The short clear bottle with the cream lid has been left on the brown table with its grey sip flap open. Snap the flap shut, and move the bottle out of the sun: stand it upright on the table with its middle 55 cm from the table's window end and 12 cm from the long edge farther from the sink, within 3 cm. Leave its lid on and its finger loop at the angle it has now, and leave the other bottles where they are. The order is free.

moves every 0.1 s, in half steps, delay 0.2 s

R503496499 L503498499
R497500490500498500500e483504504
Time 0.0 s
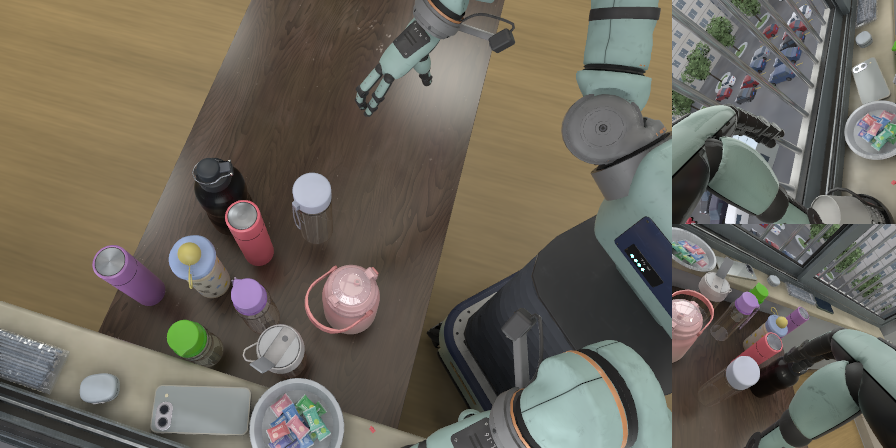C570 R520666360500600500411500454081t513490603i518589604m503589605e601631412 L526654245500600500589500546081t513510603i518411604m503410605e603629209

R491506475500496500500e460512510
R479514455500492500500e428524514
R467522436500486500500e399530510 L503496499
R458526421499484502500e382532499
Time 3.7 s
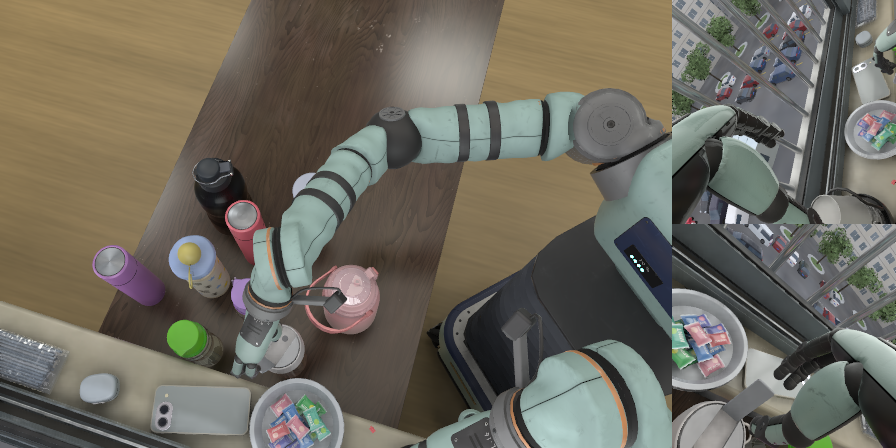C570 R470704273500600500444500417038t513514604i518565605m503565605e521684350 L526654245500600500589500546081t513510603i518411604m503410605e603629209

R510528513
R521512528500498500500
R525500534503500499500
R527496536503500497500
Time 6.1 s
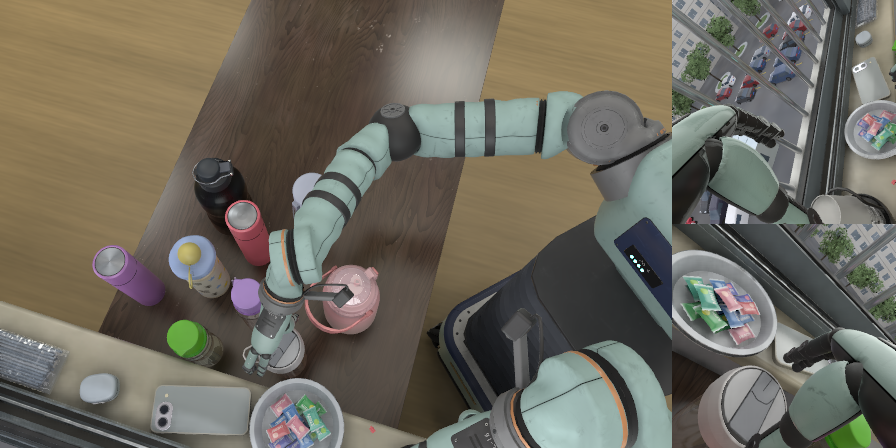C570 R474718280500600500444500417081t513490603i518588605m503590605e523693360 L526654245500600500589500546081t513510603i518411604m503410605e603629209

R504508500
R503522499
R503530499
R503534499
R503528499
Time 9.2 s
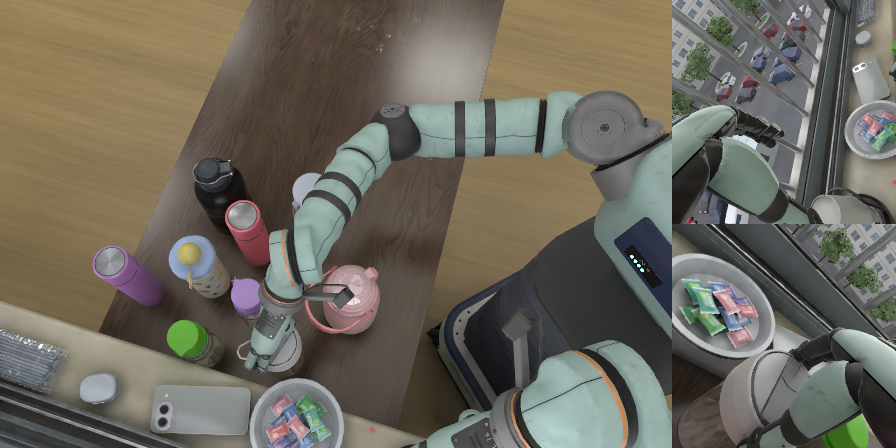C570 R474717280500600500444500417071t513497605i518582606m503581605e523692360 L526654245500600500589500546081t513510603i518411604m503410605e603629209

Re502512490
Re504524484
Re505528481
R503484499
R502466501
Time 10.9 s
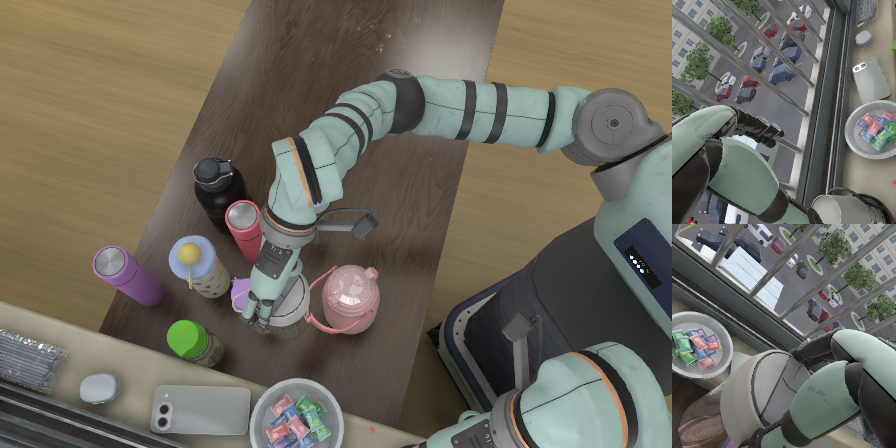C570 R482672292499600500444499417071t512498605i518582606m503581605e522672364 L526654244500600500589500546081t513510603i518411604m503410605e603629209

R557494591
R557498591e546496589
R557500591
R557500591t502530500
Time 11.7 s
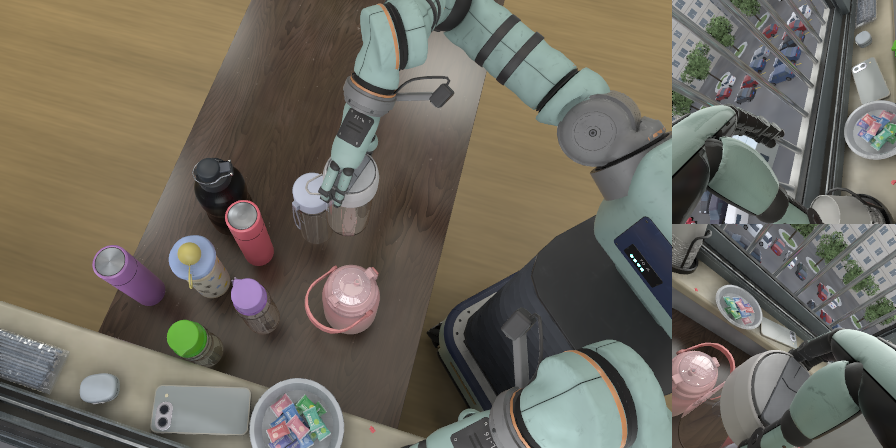C570 R505671333499600499444498417071t513497605i518582606m503581605e545668407 L526654245500600500589500546081t513510603i518411604m503411605e603629209

R549544582e544588530
R548550579
R547560572
R545568567
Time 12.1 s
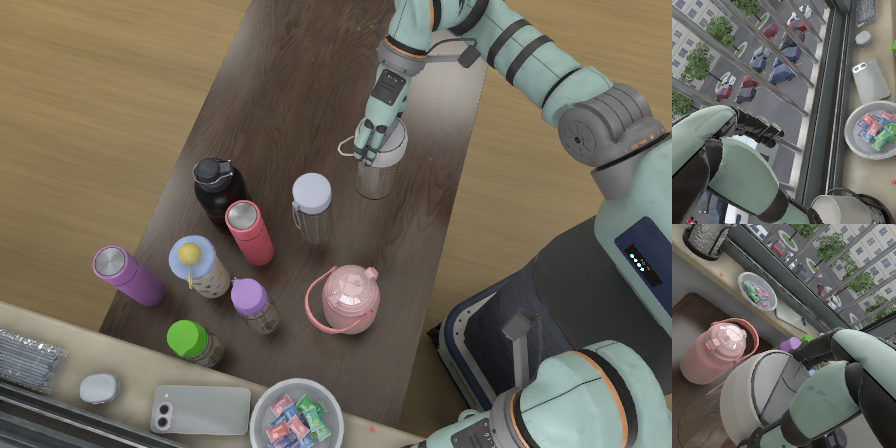C570 R518680353499600498445498417071t513498605i518582606m503581605e559691417 L526654245500600500589500546081t513510603i518411604m503410605e603629209

R542572562
R539576558
R537578558
R536578555e587562493
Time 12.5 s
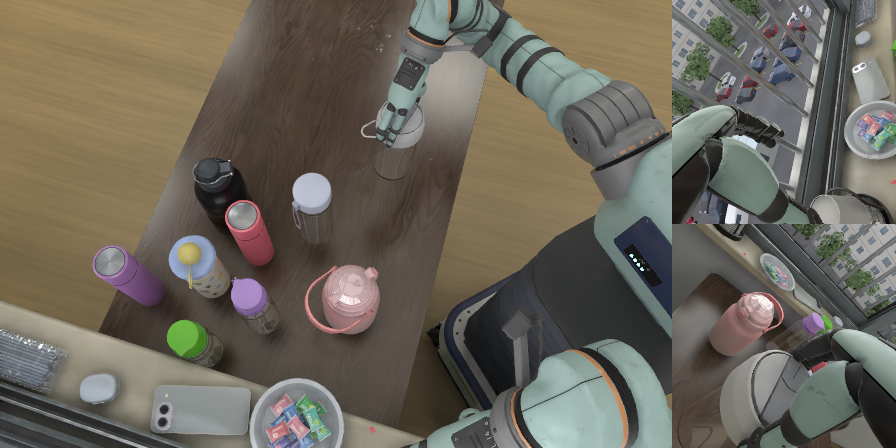C570 R527696368499600499445498417071t513498605i518582606m503581605e576710419 L526654245500600500589500546081t513510603i518411604m503411605e603629209

R531578547e584552488
R523580535
R516570519
R510556508
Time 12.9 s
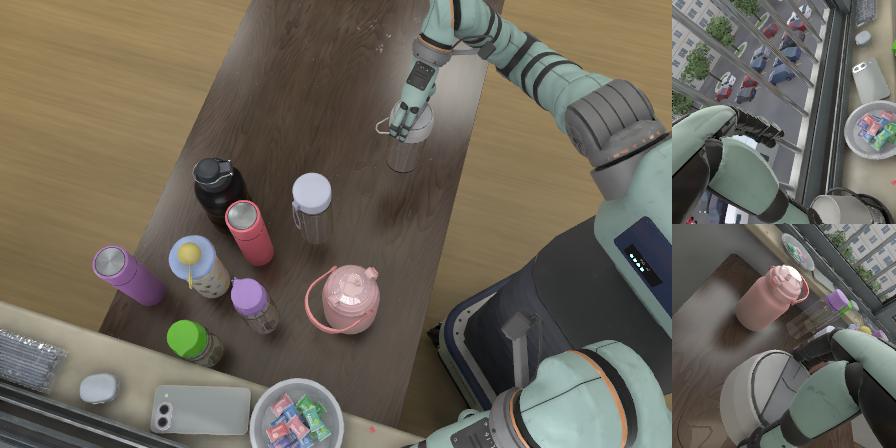C570 R533714380499600499445499417071t513498605i518582606m503581605e594724415 L526654245500600500589500546081t513510603i518411604m503410605e603629209

R506540502
R503526499
R503512499
hold
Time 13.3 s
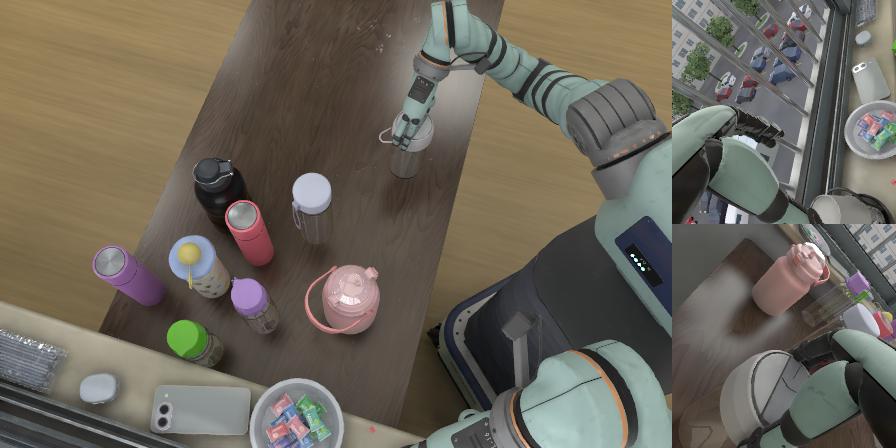C570 R535726381500600499445499417071t513498605i518582606m503581605e598731410 L526654245500600500589500546081t513510603i518411604m503410605e603629209

hold
hold
Rt500528500i499485502m501487500
Rt500513501i499493501m500494500
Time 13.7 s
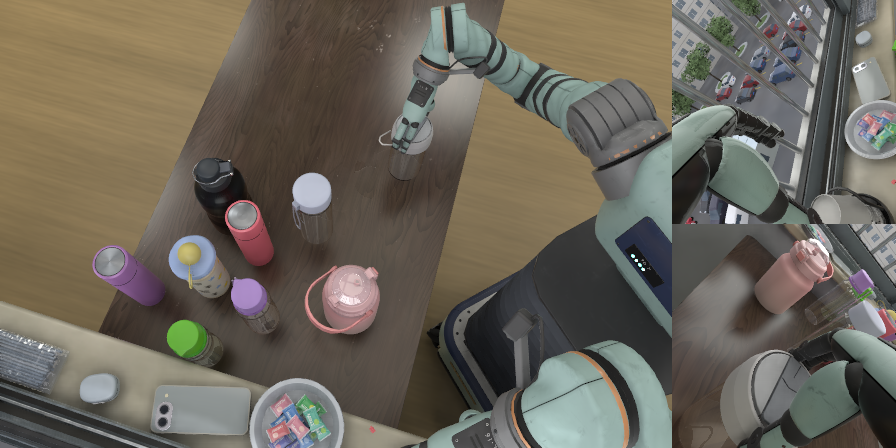C570 R535727381500600500445500417071t513498605i518582606m503581605e599732409 L526654245500600500589500546081t513510603i518411604m503411605e603629209

R502498501t500499500i500500501m500500501
Ri500501500m500501500
Rt500499500i500501500m500502500
Rt500499500i500501500m500502500
R504496500t500498500i500501500m500503500
R504486500t501497499i500502500m500506500e492496503
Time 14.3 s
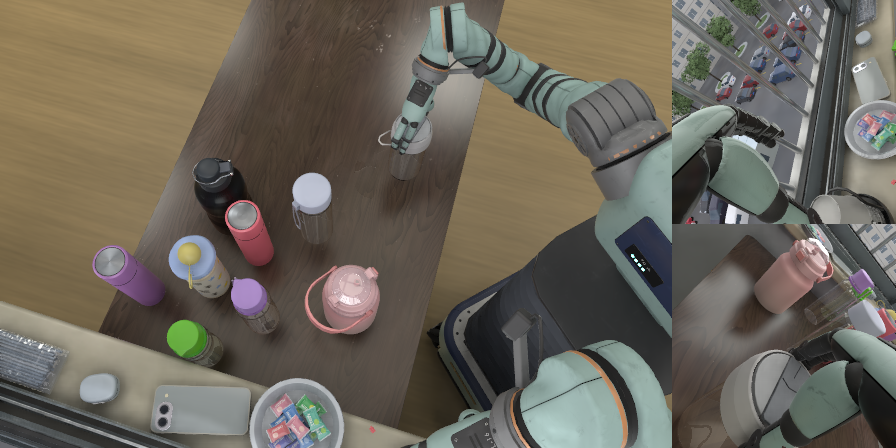C570 R535728381500600500445500417078t512494605i518586605m503583606e598732409 L526654245500600500589500546081t513510603i518411604m503411605e603629209

R503472499t501496499i500502500
R503458499
R504444501
R507432505e484446541
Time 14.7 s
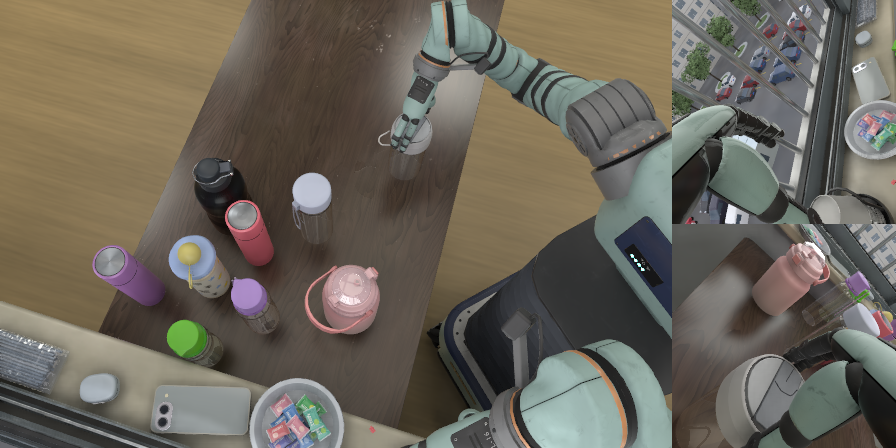C570 R535724381500600500445500417081t513491604i518588605m503589606e597730410 L526654245500600500589500546081t513510603i518411604m503410605e603629209

R511426511e486442540
R516426519e496440537
R518430524
R517442522
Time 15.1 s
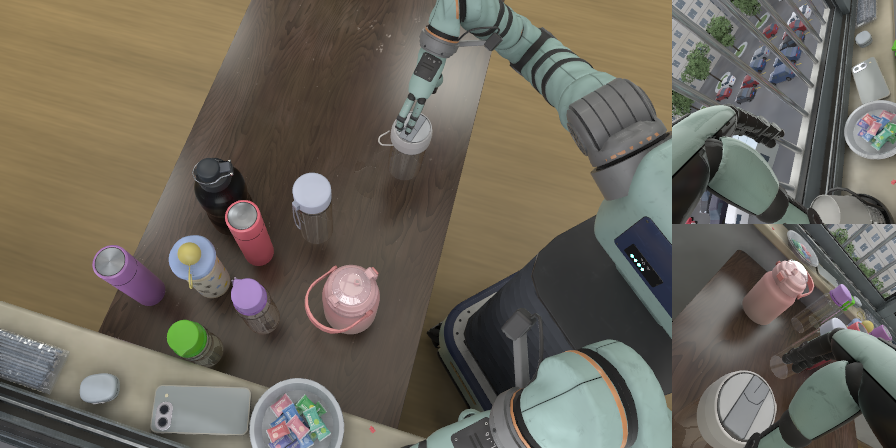C570 R536709383500600500445500417081t513489603i518587605m503589606e595719419 L526654245500600500589500546081t513510603i518411604m503410605e603629209

R513458516e515450523
R508476507
R504490501
R503496499
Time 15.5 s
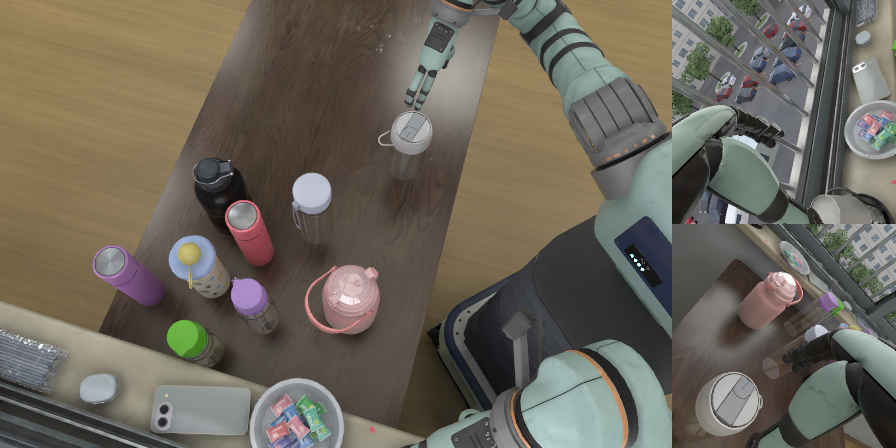C570 R539698388500600500445500417081t513489603i518587605m503589606e598705426 L526654245500600500589500546081t513510603i518411604m503410605e603629209

hold
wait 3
R504498500
hold
hold
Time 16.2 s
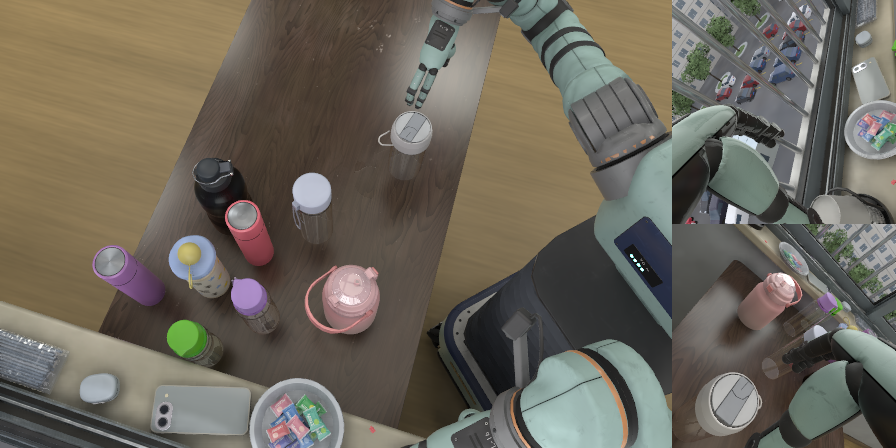C570 R539698388500600500445500417081t513489603i518587605m503589606e598705426 L526654245500600500589500546081t513510603i518411604m503410605e603629209

hold
hold
hold
hold
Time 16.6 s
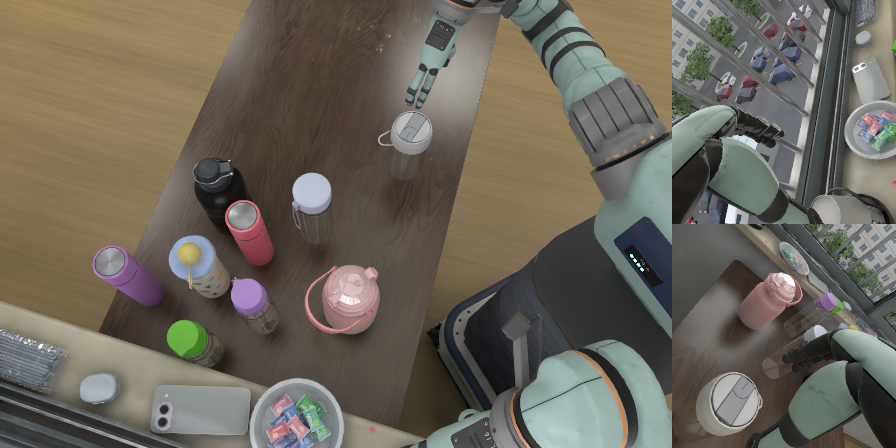C570 R539698388500600500445500417081t513489603i518587605m503589606e598705426 L526654245500600500589500546081t513510603i518411604m503410605e603629209

hold
hold
hold
hold
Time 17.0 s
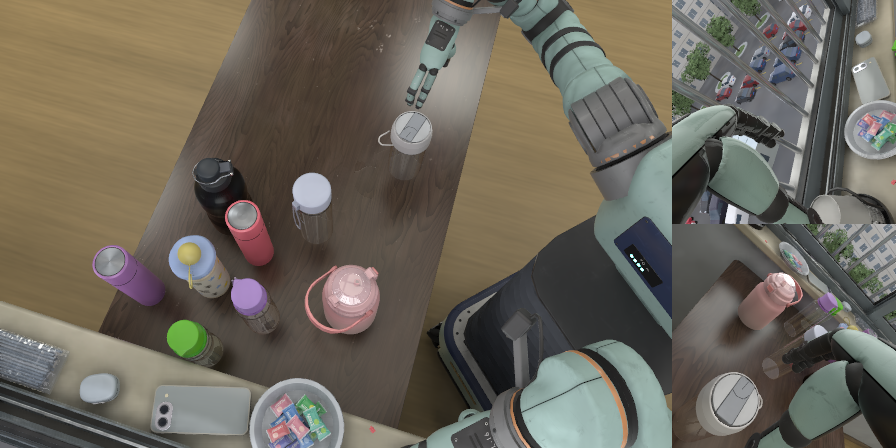C570 R539698388500600500445500417081t513489603i518587605m503589606e598705426 L526654245500600500589500546081t513510603i518411604m503410605e603629209

done
